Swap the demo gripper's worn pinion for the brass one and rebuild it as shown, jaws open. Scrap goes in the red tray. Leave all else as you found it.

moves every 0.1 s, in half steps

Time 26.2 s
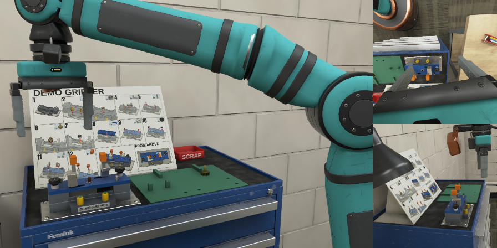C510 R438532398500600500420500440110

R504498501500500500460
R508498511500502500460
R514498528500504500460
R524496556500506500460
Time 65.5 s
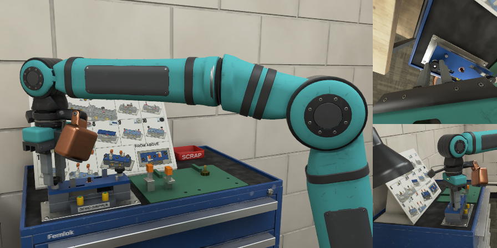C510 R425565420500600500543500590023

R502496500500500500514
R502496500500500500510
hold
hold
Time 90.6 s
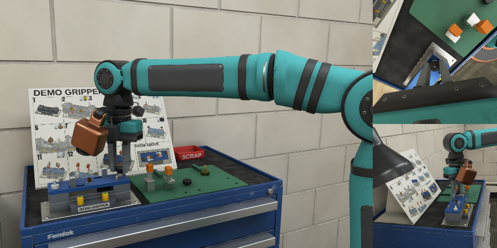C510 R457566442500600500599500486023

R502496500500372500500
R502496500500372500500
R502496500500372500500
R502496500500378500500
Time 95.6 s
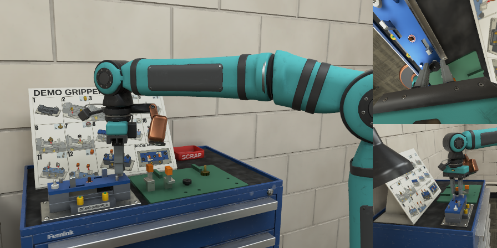C510 R457566442500600500486500599023

hold
hold
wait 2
R502496500500456500500
R502496500500412500500
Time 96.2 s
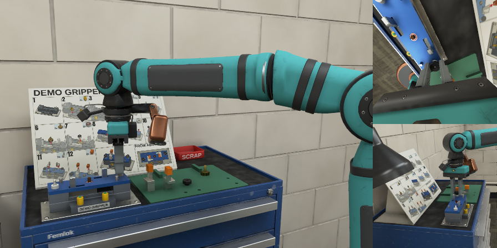C510 R457566442500600500472500596023

R502496500500380500500
R502496500500376500500
R502496500500374500500
R502496500500374500500
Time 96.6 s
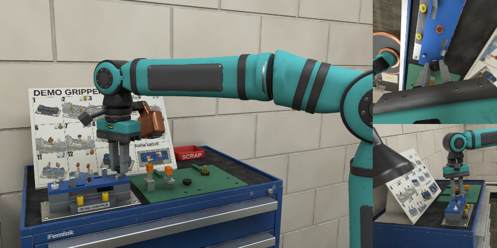C510 R457566442500600500413500549023

R502496500500374500500
R502496500500376500500
R502496500500376500500
R502496500500374500500
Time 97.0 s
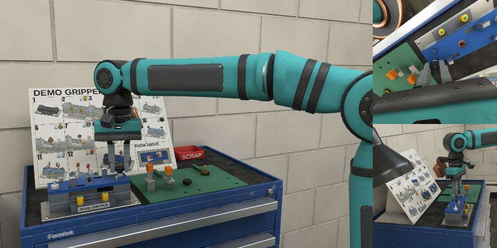C510 R457566442500600500404500473023

R502496502500374500500
R502496502500374500500
R502496502500376500500
R502496500500374500500
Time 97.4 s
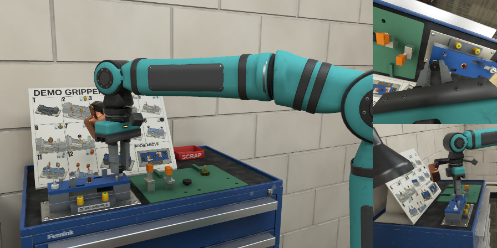C510 R457566442500600500451500413023

R502496500500374500500
R502496500500374500500
R502496500500376500500
R502496500500376500500
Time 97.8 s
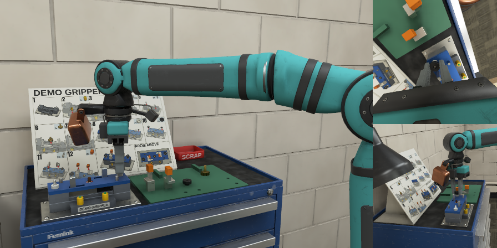C510 R457566442500600500527500404023

R502496500500374500500
R502496500500374500500
R502496500500374500500
R502496500500376500500
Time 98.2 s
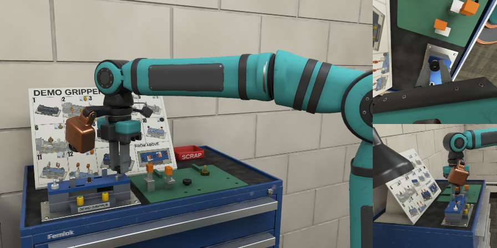C510 R457566442500600500587500451023

R502496500500376500500
R502496500500374500500
R502496500500374500500
R502496500500374500500
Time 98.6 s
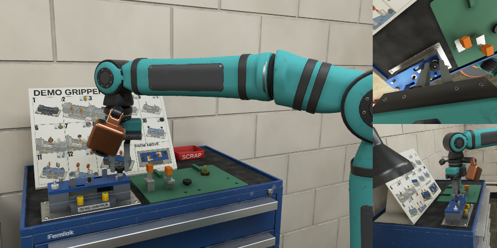C510 R457565442500600500596500527023

R502496500500376500500
R502496500500382500500
R502496500500418500500
hold
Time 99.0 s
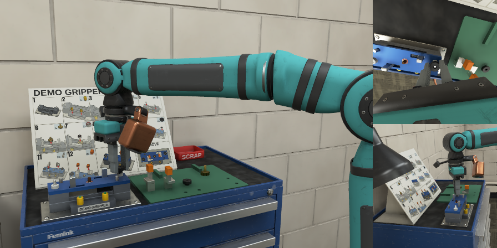C510 R457565442500600500561500579023

hold
R502498500500498500500
hold
hold
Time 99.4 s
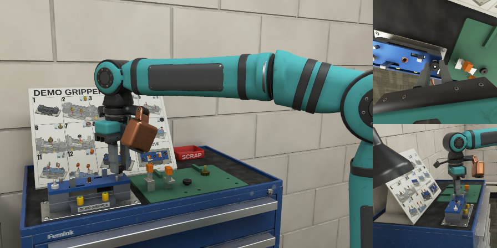C510 R457565442500600500559500581023

R502498500500502500514
R502498500500502500510
hold
R504496499
hold
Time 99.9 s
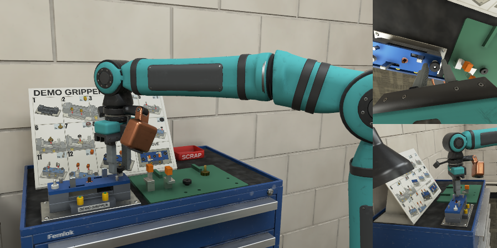C510 R457565442500600500560500580033

hold
hold
R502498500500544500500
R502498500500588500500
R502498498500618500500
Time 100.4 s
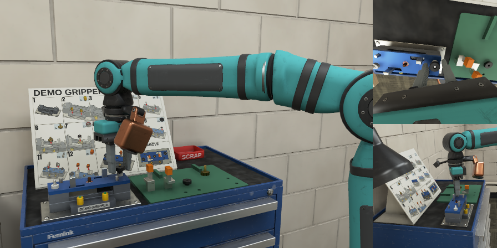C510 R457566442500600500577500564033

R504496499500624500500
R504496499500624500500
R504496501500626500500
R502498500500626500500
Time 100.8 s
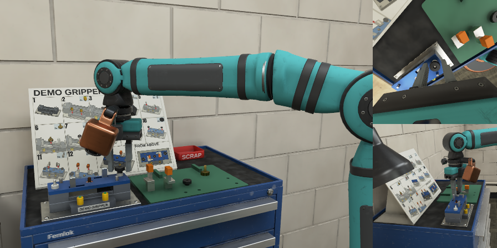C510 R457565442500600500600500492033

R502498500500626500500
R502498498502624500500
R502496498502624500500
R504496499502626502500
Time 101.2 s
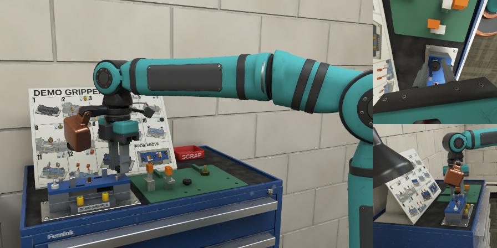C510 R457565442501600500565500424033

R504496501500626502500
R504498501500626502500
R502498500500624500500
R502498498500624500500
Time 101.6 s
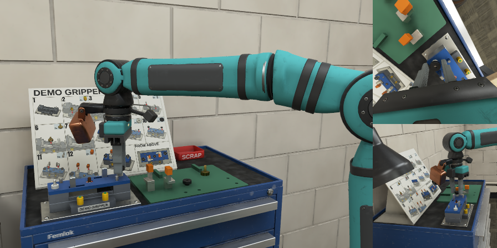C510 R457565442500600500492500400033

R502498498500624500500
R502498498502626500500
R502498498502626500500
R502496498500626500500
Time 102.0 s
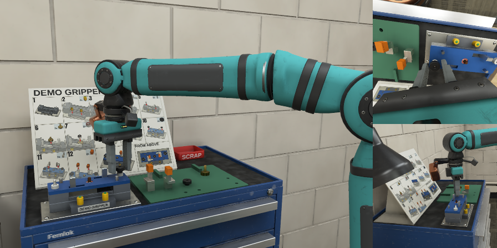C510 R457566442500600500424500435033

R504496501500624500500
R504496501500624500500
R502498500500626498500
R502498498500626500500
